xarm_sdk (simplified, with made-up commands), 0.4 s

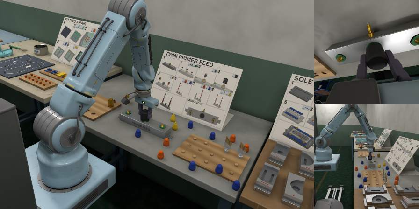R 503 18 68, 0 0 -100, -6 -100 0, 40. Base. Camera -342 -562 662, 76 45 -47, 54 -84 7
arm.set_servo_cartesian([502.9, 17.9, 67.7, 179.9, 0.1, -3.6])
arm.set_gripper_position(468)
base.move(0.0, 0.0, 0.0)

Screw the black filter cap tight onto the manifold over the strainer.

arm.set_servo_cartesian([510.8, 16.4, 66.7, 179.9, 0.1, -21.9])
arm.set_gripper_position(352)
base.move(0.0, -0.1, 0.0)
